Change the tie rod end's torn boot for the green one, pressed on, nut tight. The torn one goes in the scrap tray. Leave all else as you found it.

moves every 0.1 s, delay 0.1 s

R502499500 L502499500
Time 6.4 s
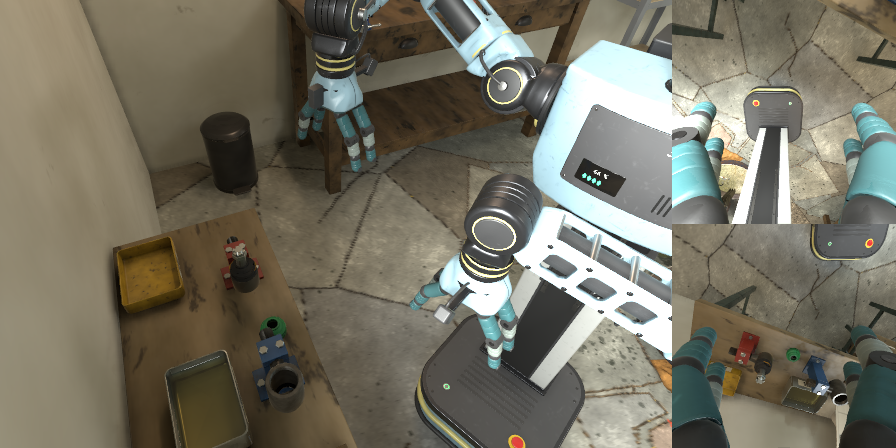C546 R501610404500600500571500430112t519434631i519566631m481566631r481434631e541559469 L545636331500600500429500570111t519566631i519434631m481434631r481566631e612598298

B502498498
B508492492
B516484485
L497501501 B524477478
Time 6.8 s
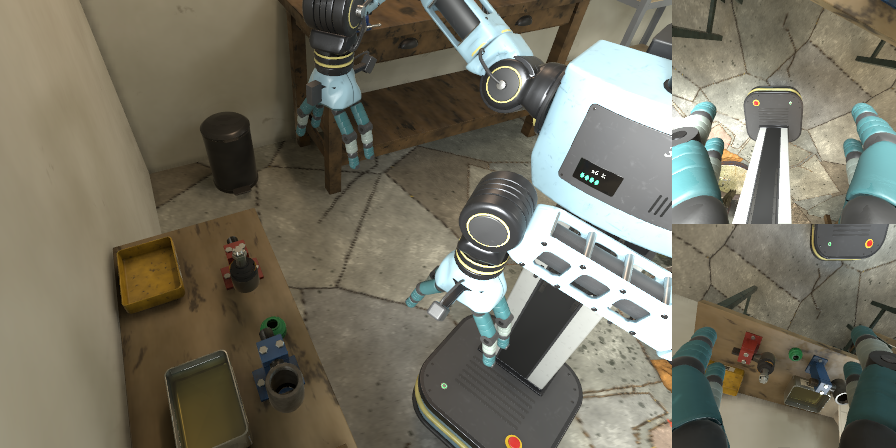C546 R499609406500600500570500429112t519434631i519566631m481566631r481434631e540559470 L542636332500600500430500571111t519566631i519434631m481434631r481566631e609598298

B530470471
B536464466
B540459462
B543455458
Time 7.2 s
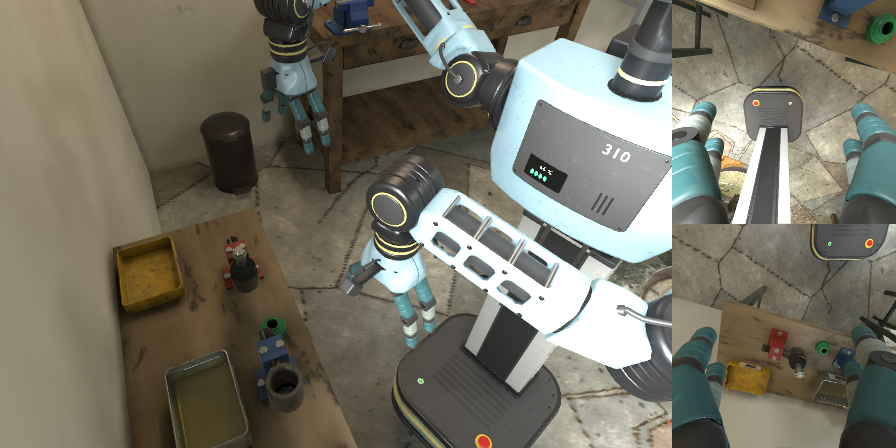C546 R476610421500600500562500422112t519434631i519566631m481566631r481434631e524559481 L511636343500600500438500578111t519566631i519434631m481434631r481566631e574598303

B545453456
B545453456
B544455457
B542457459
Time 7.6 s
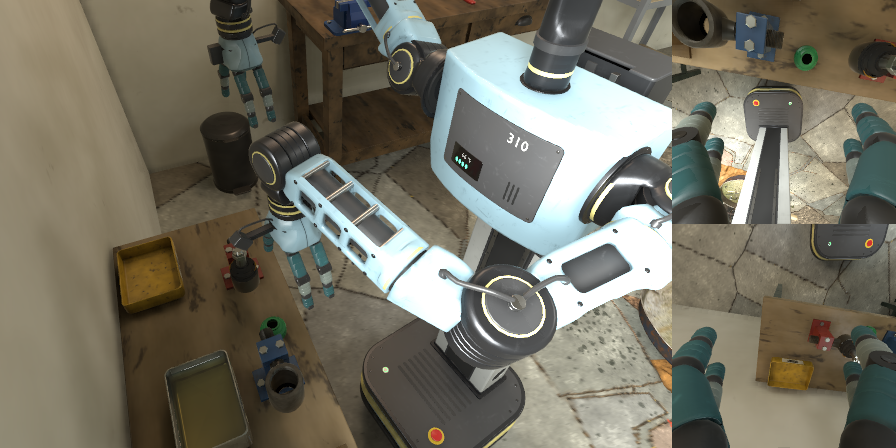C546 R455610441501600500553500415112t519434631i519566631m481566631r481434631e512560492 L481636359501600500448500585111t519566631i519434631m481434631r481566631e543598310

B539461463
B534466468
B528472473
B521478479
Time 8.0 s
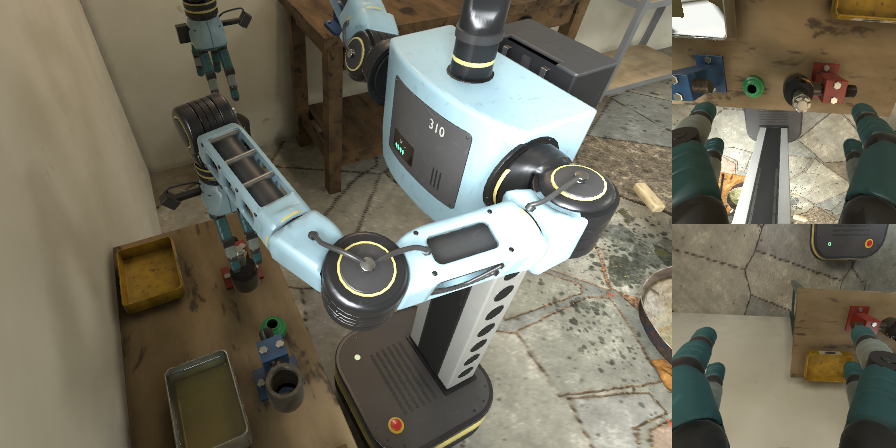C546 R437610460501600500543500410112t519434631i519566631m481566631r481434631e500559506 L454636376501600500457500590111t519566631i519434631m481434631r481566631e509598321

B514486487
B506494495
hold
hold
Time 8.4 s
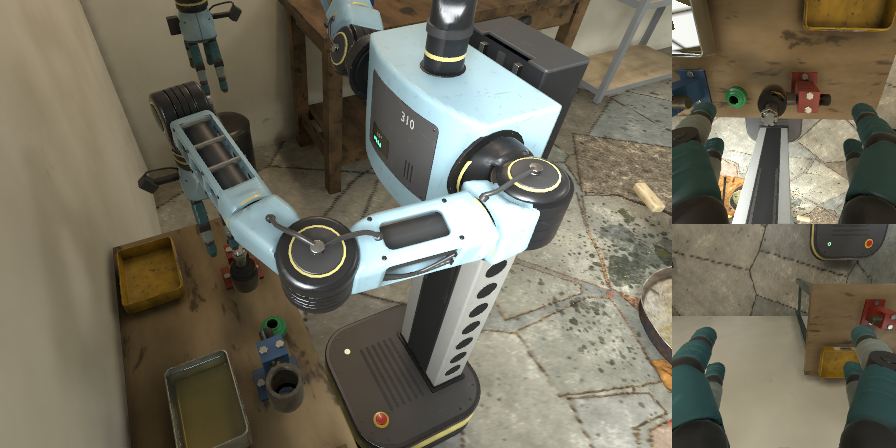C546 R433610467501600500540499408112t519434631i519566631m481566631r481434631e495559512 L447636383501600500460500592111t519566631i519434631m481434631r481566631e497598326

hold
hold
hold
hold
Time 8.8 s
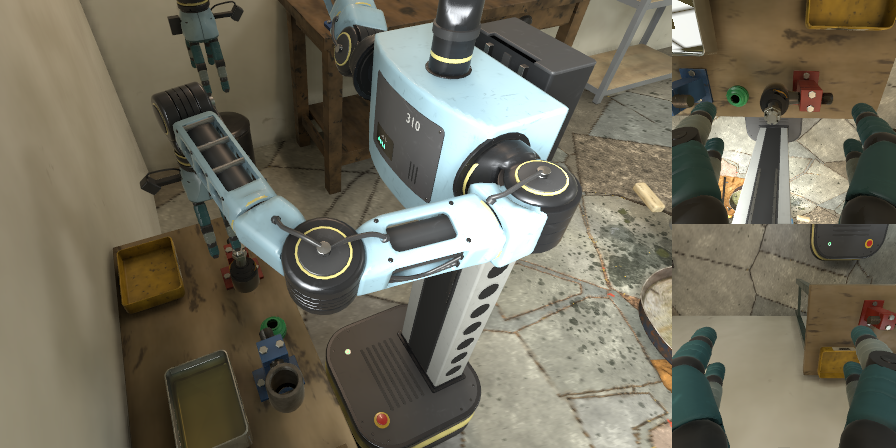C546 R433610467501600500540500408112t519434631i519566631m481566631r481434631e495560512 L447636382501600500460500592111t519566631i519434631m481434631r481566631e497598327

hold
hold
hold
hold
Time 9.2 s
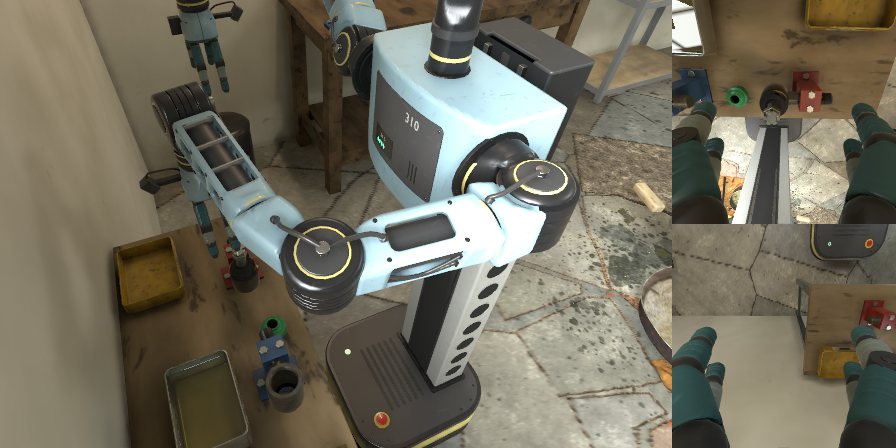C546 R433610466500600500540500408112t519434631i519566631m481566631r481434631e495559512 L447636382500600500460500592111t519566631i519434631m481434631r481566631e497598326

hold
hold
hold
hold
hold
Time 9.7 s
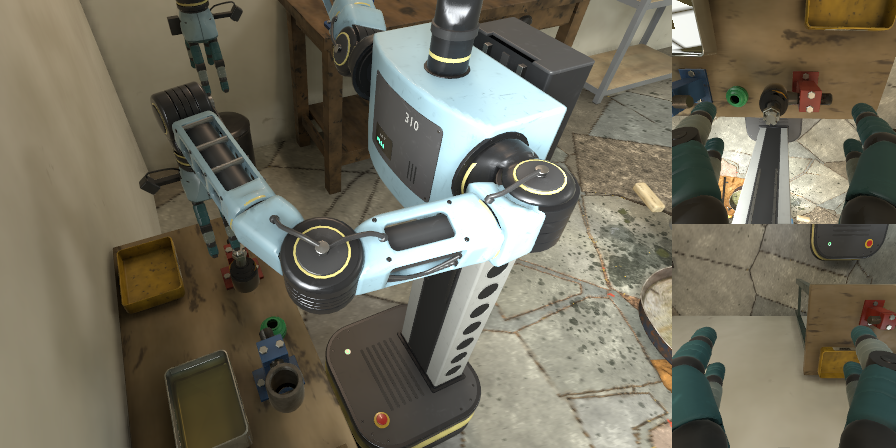C546 R433610467500600500540500408112t519434631i519566631m481566631r481434631e495559512 L447636382500600500460500592111t519566631i519434631m481434631r481566631e497598327

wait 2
L502500499500502500500t500489500i500511500m500511500r500489500
L502500499500505500500t500488500i500512500m500512500r500488500e500494499
L503501498500509500500t500489500i500511500m500511500r500489500e501490496
L503501498500513500500t500489500i500511500m500511500r500489500
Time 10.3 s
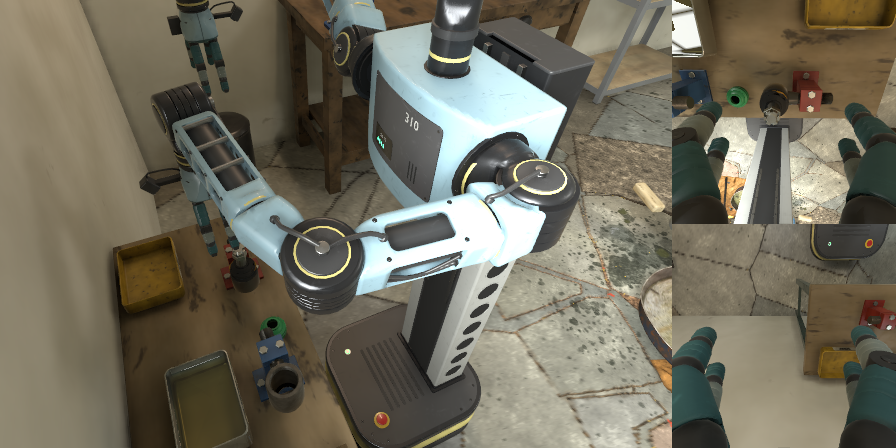C546 R433610467500600500540500408112t519434631i519566631m481566631r481434631e495559512 L447636382500600500463500593096t519556631i519443631m481443631r481557631e497597326

L503502497500517500500t500489500i500511500m500511500r500489500
L503502497500520500500t500489500i500511500m500511500r500489500
L503502497500522500500t500489500i500511500m500511500r500489500
L504502497500523500500t500489500i500511500m500511500r500489500
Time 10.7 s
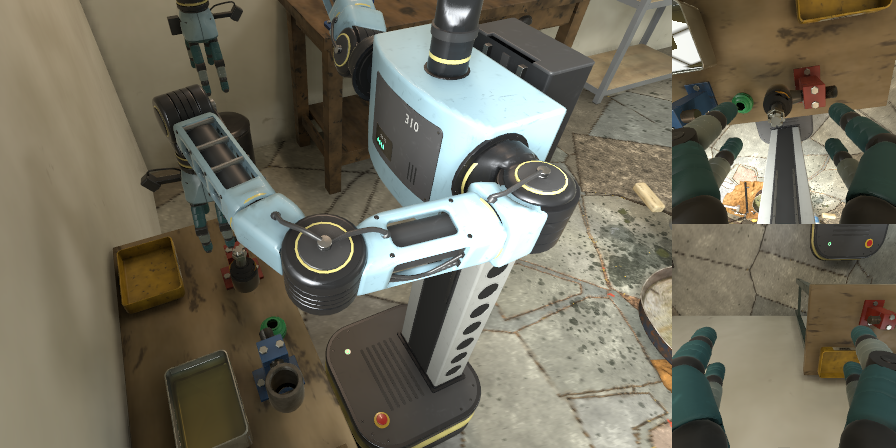C546 R433610467500600500540500408112t519434631i519566631m481566631r481434631e495560512 L448637382500600500482500598072t519543631i519455631m481455631r481545631e498596325

L504503497500523500500t500489500i500511500m500511500r500489500
L504503497500523500500t500490500i500511500m500511500r500489500
L504503497500523500500t500495500i500505500m500505500r500495500
L504504497501523500500t500497500i500505500m500505500r500495500
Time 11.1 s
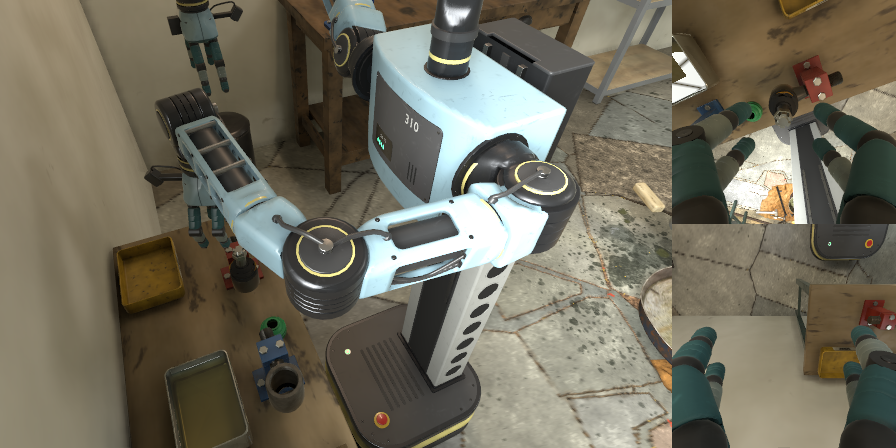C546 R433610467500600500540500408112t519434631i519566631m481566631r481434631e495560512 L448638381500600499504501600049t519531631i519466632m481466632r481534632e498596324

L504504497501523500500t500496499i500505499m500505499r500495499
L504504497500523500500t500490498i500514497m500514497r500486497
L504503497500523500500t500499500i500502500m500502500r500498500
L504503497500523500500t500503500
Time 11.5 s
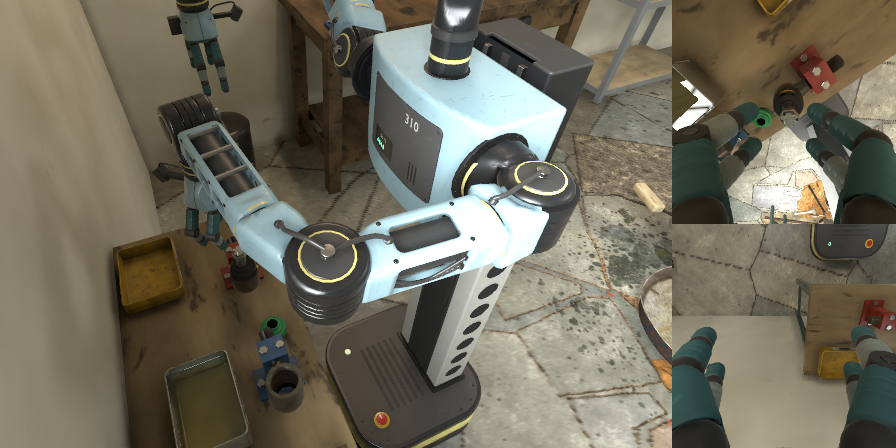C546 R433610467500600500540500408112t519434631i519566631m481566631r481434631e495560512 L449640380500600500530500595036t519525631i519473631m481473631r481527631e498596322

L504503497500523500500t500505501
L503503496500523500500
L503503496500523500500i500499500m500499500r500501500
L504504497500523500500
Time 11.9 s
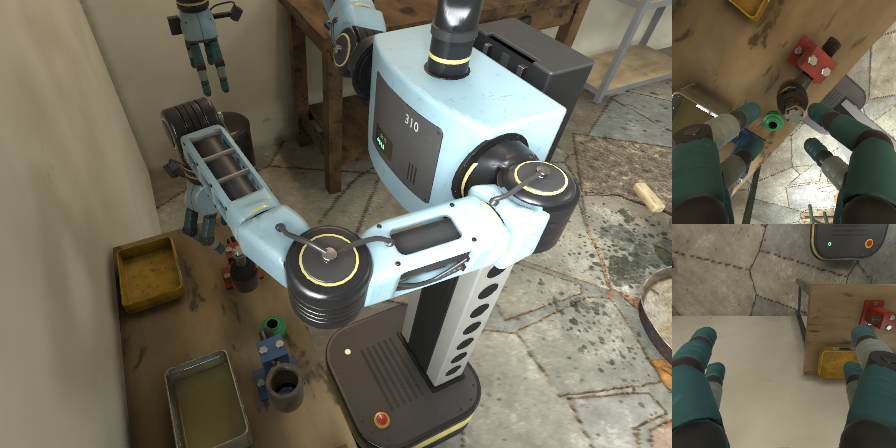C546 R433610467500600500540500408112t519434631i519566631m481566631r481434631e495560512 L450641379500600500554500584039t519528631i519472631m481472631r481528631e499597321

L504504497500523500500
L504504497500523500500
L504503497500523500500
L505503497501523500500
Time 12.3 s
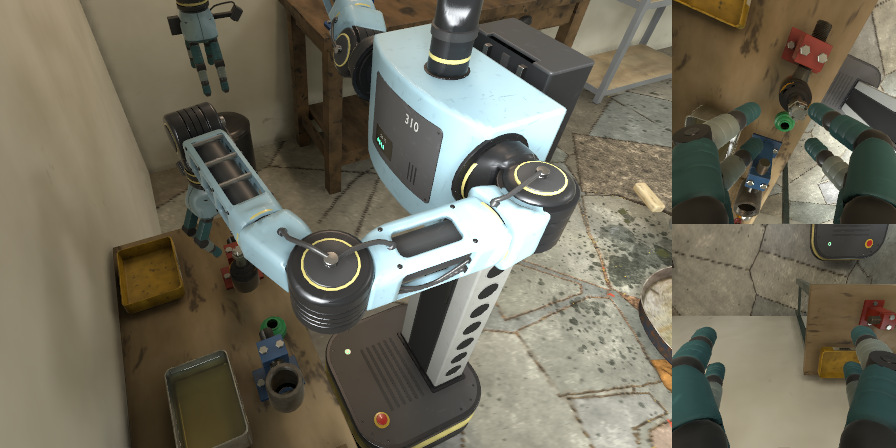C546 R433610467500600500540500408112t519434631i519566631m481566631r481434631e495560512 L451642378500600499576500565039t519528631i519472631m481472631r481528631e500597320

L505503497501524500500
L504503497500524500500
L504503497500523500500
L504503497500523500500
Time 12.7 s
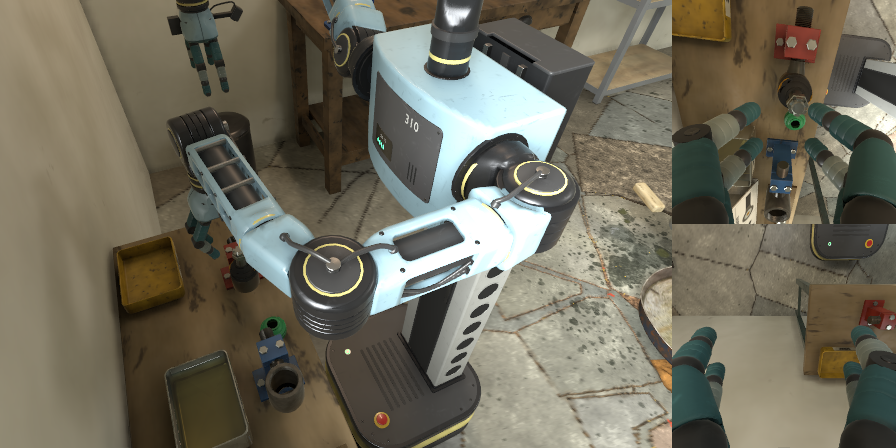C546 R433610467500600500540500408112t519434631i519566631m481566631r481434631e495560512 L452643378500600500589500545040t519528631i519472631m481472631r481528631e500598319

L504503497500523500500
L504503497500523500500
L504503497500523500500
L504503497500523500500
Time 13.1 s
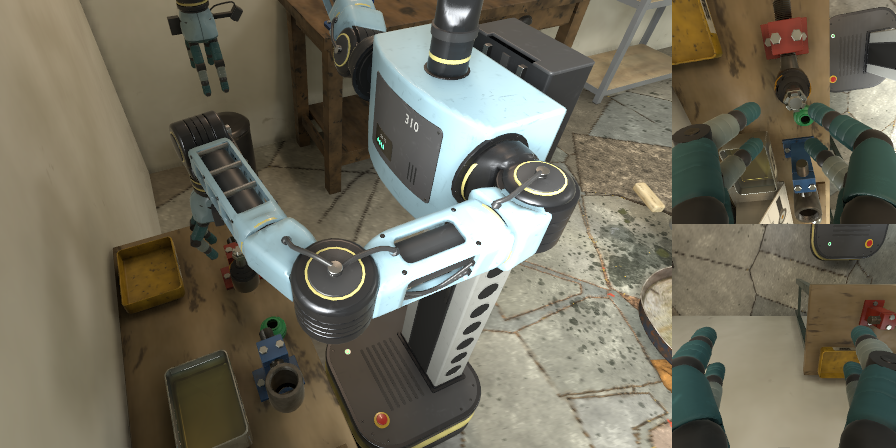C546 R433610467500600500540500408112t519434631i519566631m481566631r481434631e495560512 L452644377500600500598500521040t519528631i519472631m481472631r481528631e501598318

L504502497500521500500
L504502497500518500500
L503501498500514500500
L503501499500510500500
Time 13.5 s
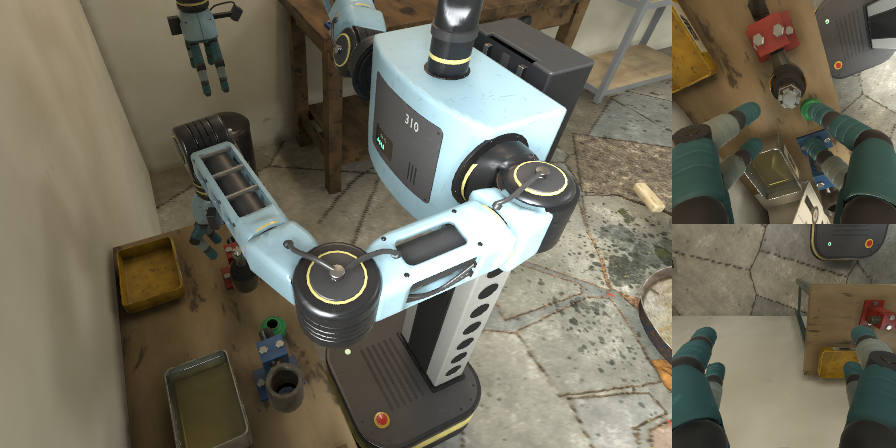C546 R433610467500600500540500408112t519434631i519566631m481566631r481434631e495560512 L453646376500600500600500495040t519528631i519472631m481472631r481528631e501598316

L502500499500506500500
L502500499
hold
hold
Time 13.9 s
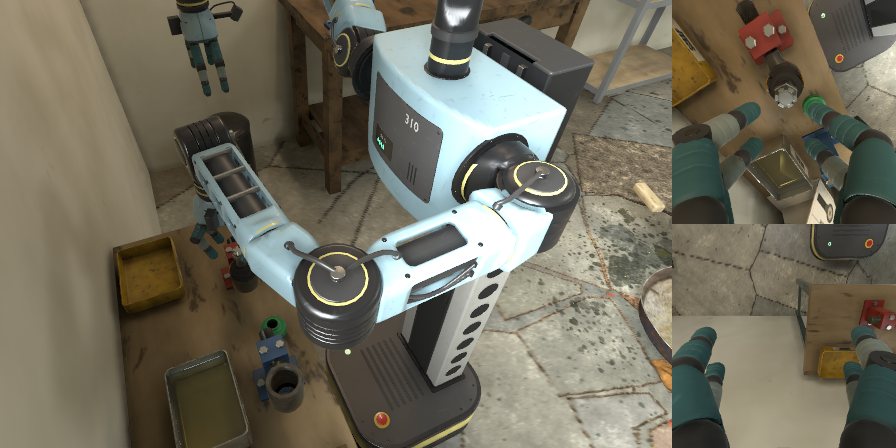C546 R433610467500600500540500408112t519434631i519566631m481566631r481434631e495560512 L454646376500600500599500488040t519528631i519472631m481472631r481528631e501598316

hold
hold
hold
L503499499
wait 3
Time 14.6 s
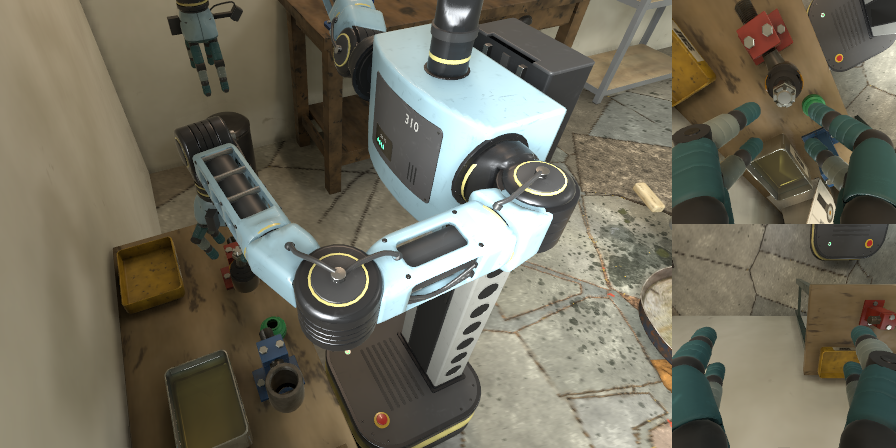C546 R433610467500600500540500408112t519434631i519566631m481566631r481434631e495560512 L454646376500600500599500488040t519528631i519472631m481472631r481528631e502598316

hold
L501501500t500497499i500505499m500505499r500495499
L501503500t500490497i500515496m500515496r500485496
L501506501t500496499i500506499m500506499r500494499
L501509500t500489498i500516496m500516496r500484496
L501511501t500504502i500494502m500494502r500506502
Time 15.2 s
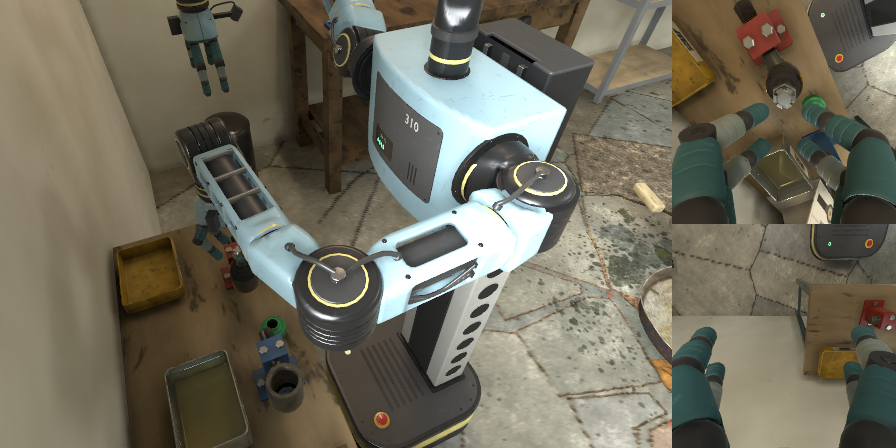C546 R433610467500600500540500408112t519434631i519566631m481566631r481434631e495560512 L454647376500600500599500488024t519522629i519481629m481481629r481519629e501599316

L502513501
L502514501
L503514501
L502513501
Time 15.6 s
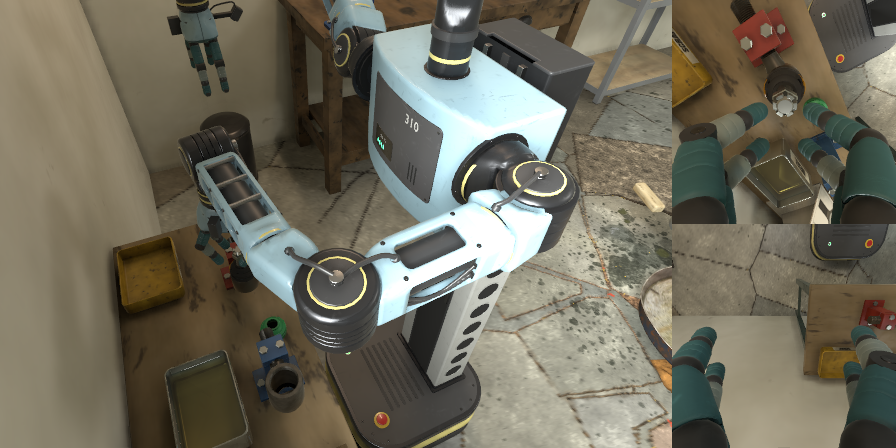C546 R433610467500600500540500408112t519434631i519566631m481566631r481434631e495560512 L454651376500600500599500488031t519525631i519477631m481477631r481523631e501600316

L501512500
L501509500
L501507499
hold
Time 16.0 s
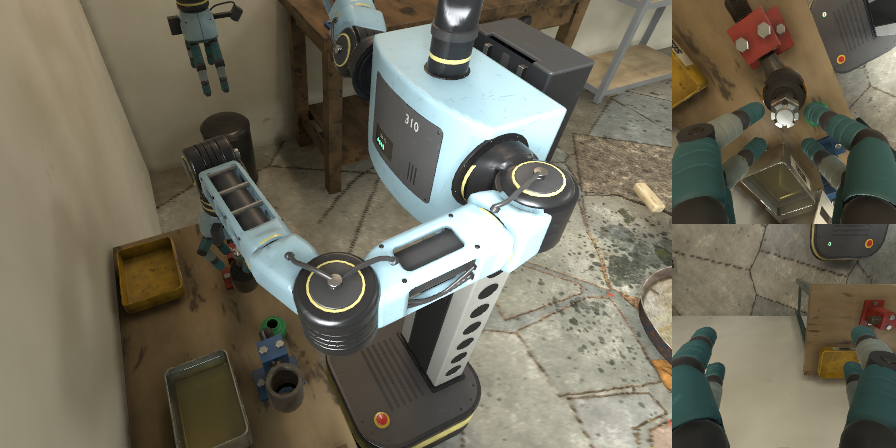C546 R433610467500600500540500408112t519434631i519566631m481566631r481434631e495560512 L454655377500600500599500488033t519525631i519476631m481476631r481525631e502602317

hold
hold
hold
Lt500494500i500505500m500505500r500495500
hold
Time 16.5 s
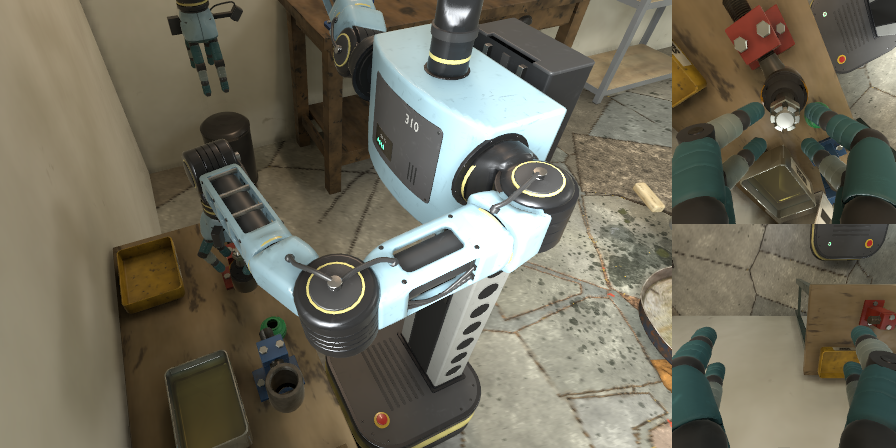C546 R433610467500600500540500408112t519434631i519566631m481566631r481434631e495560512 L454656377500600500599500488033t519525631i519476631m481476631r481524631e502603316

Lt500494500i500505500m500505500r500495500
Lt500499500i500505500m500505500r500495500
Li500501500m500505500r500495500
Lt500487495i500518493m500517493r500483493
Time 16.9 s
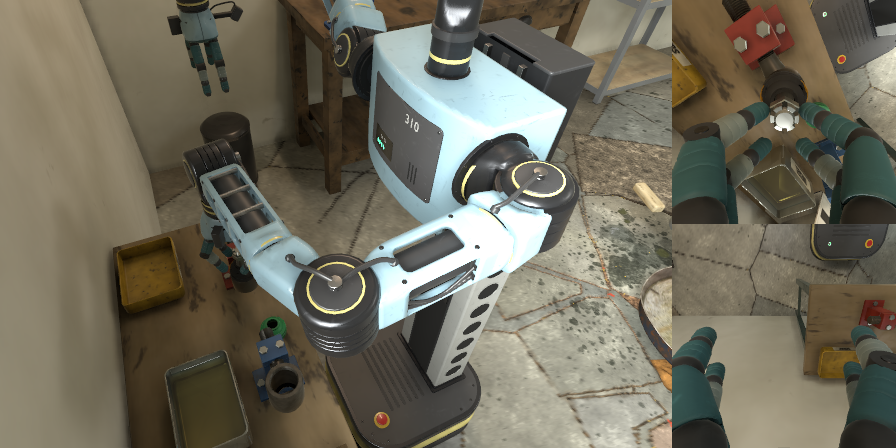C546 R433610467500600500540500408112t519434631i519566631m481566631r481434631e495560512 L454656377500600500599500488025t519521632i519480632m481482631r481518631e502603316

Lt500475488i500534481m500532482r500468482
Lt500468483i500543471m500538473r500463473
Lt500471485i500540474m500526481r500474481
Li500540474
